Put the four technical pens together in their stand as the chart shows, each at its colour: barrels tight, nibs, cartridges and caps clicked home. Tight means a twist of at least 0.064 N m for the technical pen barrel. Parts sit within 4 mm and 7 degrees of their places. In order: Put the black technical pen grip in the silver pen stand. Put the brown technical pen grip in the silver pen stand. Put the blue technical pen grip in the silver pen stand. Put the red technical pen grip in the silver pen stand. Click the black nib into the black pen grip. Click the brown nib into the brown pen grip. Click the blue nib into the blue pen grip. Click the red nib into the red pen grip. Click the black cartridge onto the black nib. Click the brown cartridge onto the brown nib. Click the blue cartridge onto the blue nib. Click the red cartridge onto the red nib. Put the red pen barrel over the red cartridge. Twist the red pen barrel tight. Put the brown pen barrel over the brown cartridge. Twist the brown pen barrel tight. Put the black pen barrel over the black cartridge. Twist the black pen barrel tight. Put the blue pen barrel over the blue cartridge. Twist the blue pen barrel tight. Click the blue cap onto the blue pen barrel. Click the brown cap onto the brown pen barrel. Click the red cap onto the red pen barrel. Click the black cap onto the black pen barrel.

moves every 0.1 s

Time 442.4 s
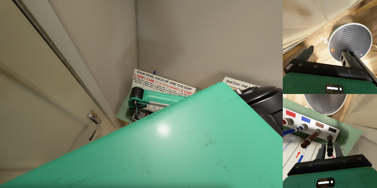C560 R494692326500600500401500487030e584639307 L425746220500600500590500543110e427631148 E474560

hold
R500499499500498500500
R500499498500490500500
R500500499500479500500
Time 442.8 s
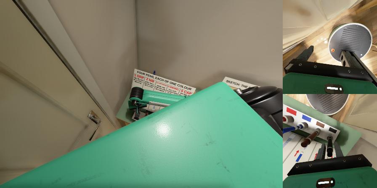C560 R494692326501600500403501477030e584638308 L425746220500600500590500543110e427631148 E474560

R500500499500465500500
R501499499500453500500
R501499500499447500500
R501499499499446500500
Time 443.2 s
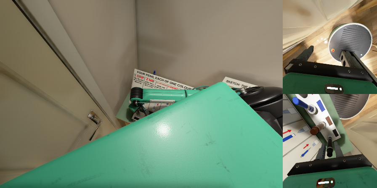C560 R494692326501600500431501427030e586632318 L425746220500600500590500543110e427631148 E474560

R500499499499446500500
R500499499500446500500
R501499499500446500500
R501499499499446500500
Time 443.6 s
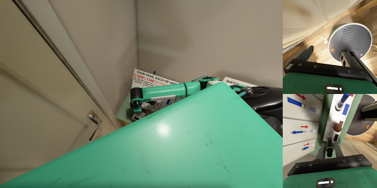C560 R494692326501600501513501401030e585624328 L425746220500600500590500543110e427631148 E474560

R500499500499446500500
R500499500499446500500
R500499499500446500500
R500499499500446500500
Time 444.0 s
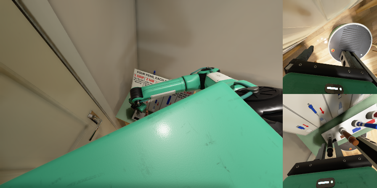C560 R493692326500600501580500440030e583616336 L425746219500600500590500543110e427631148 E474560

R501499499499446500500
R501500500499446499500
R501500499500446499500
R500499499500446500500
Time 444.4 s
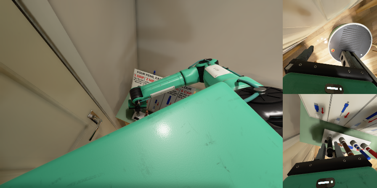C560 R494692326501600501599499515030e580609343 L425746219500600500590500543110e427631148 E474560

R501499499499446500500
R501499499499446500500
R500499499500446500500
R500499499500447500500
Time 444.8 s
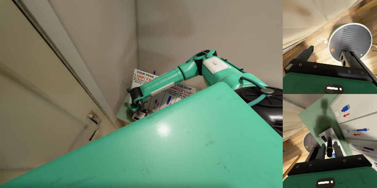C560 R494692326500600501567499574030e576601349 L425746219500600500590500543110e427631148 E474560

R500499499500453499500
R500499499500462499500
R500499499500473500500
R501499499500480500500
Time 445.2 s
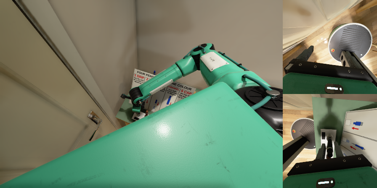C560 R494692326500600501514499599030e572596353 L426746219500600500590500543110e427631148 E474560

R501498499500483500500
R500499499500483500500
R500499500500483500500
R500499500500484500500
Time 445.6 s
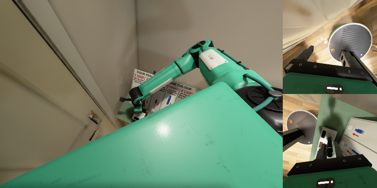C560 R494692326500600501488499599030e570593354 L426746219500600500590500543110e427631148 E474560

R501499499500484500500
R500499498500483500500
R500500498500483500500e480478511
R500500499500485500500e465463517
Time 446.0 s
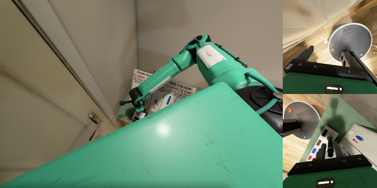C560 R493692325500600501465499594030e566589357 L425746219500600500590500543110e426631148 E474560

R500498501500491500500e472469513
R501499500
R502499499
hold
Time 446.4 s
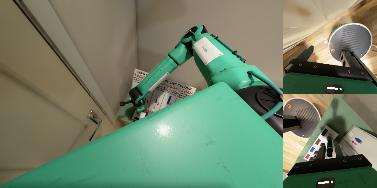C560 R494691326500600501460499592030e559581360 L426745219500600500590500543110e427631148 E474560

hold
hold
hold
R500499499500500500471
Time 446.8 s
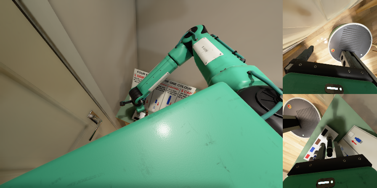C560 R494691326500600501460499592030e559581360 L426745219500600500590500543110e427631148 E474560

R501499499
hold
hold
R501500499500505500500
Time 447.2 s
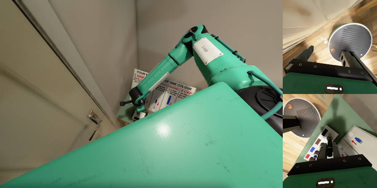C560 R494691326500600500460499592018e559581360 L426745219500600500590500543110e427631148 E474560

R501500499500514500500
R501500499500525500500
R501500499500535500500
R501500499500542500500
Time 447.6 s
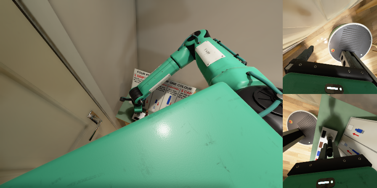C560 R494691326500600501492499600018e563584359 L426745219500600500590500543110e427631148 E474560

R501500500500548500500
R501500500500551500500
R501500499500553500500
R501500499500553500500
